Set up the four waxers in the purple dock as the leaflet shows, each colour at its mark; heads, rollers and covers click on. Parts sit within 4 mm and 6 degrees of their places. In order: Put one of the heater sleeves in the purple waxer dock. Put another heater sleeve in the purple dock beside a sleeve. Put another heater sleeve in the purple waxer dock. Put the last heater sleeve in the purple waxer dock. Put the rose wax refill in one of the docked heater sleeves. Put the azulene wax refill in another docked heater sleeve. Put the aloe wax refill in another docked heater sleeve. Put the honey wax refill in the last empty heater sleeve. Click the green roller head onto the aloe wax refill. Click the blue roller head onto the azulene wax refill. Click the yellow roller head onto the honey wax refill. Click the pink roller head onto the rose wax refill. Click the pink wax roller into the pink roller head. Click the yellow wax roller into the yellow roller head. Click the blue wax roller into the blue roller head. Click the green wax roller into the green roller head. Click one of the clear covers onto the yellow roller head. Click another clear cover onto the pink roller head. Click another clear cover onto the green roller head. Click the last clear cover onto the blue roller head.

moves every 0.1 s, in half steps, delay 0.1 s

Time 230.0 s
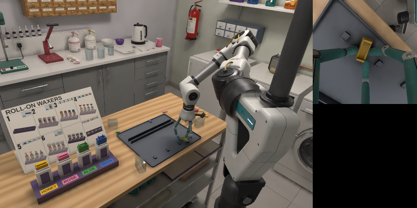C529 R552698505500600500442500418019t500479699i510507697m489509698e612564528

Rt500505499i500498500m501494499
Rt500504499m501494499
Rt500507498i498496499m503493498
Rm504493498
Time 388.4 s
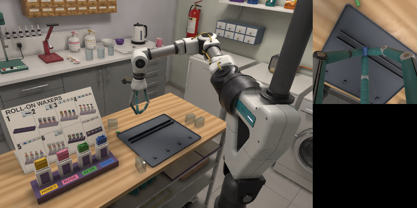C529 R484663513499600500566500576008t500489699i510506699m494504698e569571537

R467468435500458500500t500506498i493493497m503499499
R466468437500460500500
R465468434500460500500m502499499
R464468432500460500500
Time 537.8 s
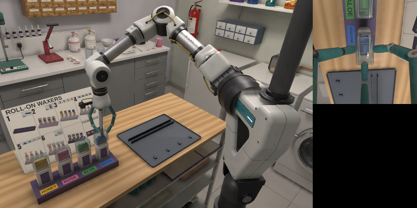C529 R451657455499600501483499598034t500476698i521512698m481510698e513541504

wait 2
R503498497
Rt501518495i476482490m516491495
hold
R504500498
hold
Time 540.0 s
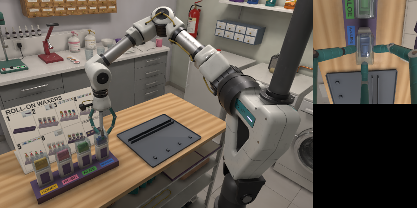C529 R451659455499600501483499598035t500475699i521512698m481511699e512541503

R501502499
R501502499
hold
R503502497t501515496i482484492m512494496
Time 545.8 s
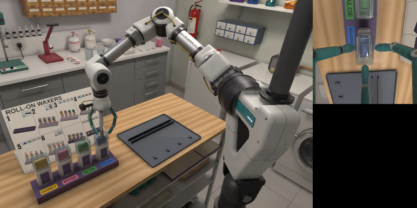C529 R451659455499600501483499599049t500469699i527516700m473516700e512541503

R504480498t500499500
R504460498t500497500i502501500m498500500
R503434497
R504418498i502501500m498501500
R516418506t500494500i506503500m494504500
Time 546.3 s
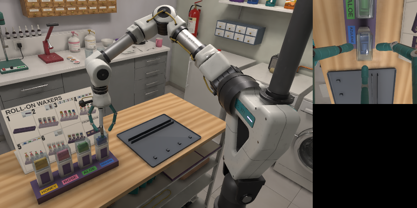C529 R451654455499600501483499599053t500467699i528516700m472516700e514539504

R532428518t500488500i510506500m489506500
R554446533t500488500i510506500m490506500
R569458543t500493500
R576468547
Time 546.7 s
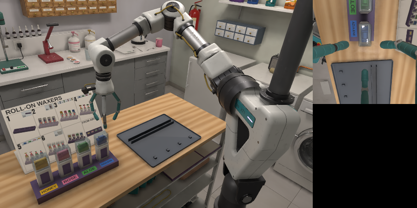C529 R455641458498600501483499599075t500456699i537522700m462522700e523535509

R576472547
R574474543
R568474538
R557478530e557546544
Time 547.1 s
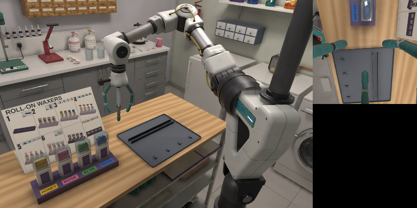C529 R469636467498600500483499599079t500454699i540523700m460523700e538539520

R544484523
R530488514
R519490509
R513492504
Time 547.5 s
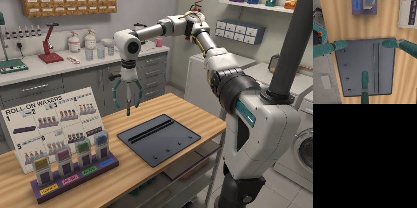C529 R477633472498600500483499598079t500454699i540523700m460523700e547546527

R509494502
R506496500
hold
hold
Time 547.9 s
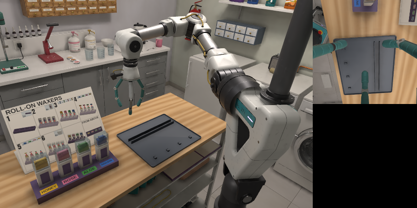C529 R479632473498600501483499598079t500454699i540523700m460523700e549547528

hold
hold
hold
hold
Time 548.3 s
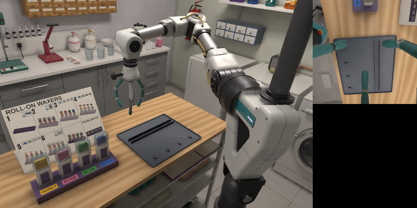C529 R479632473499600501483499598079t500454699i540523700m460523700e549547528

hold
hold
hold
hold
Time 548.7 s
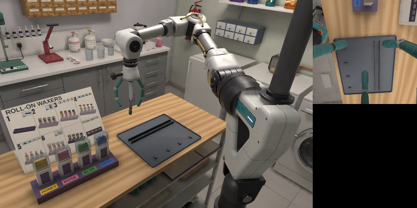C529 R479632473499600501483499599079t500454699i540523700m460523700e549547528

done
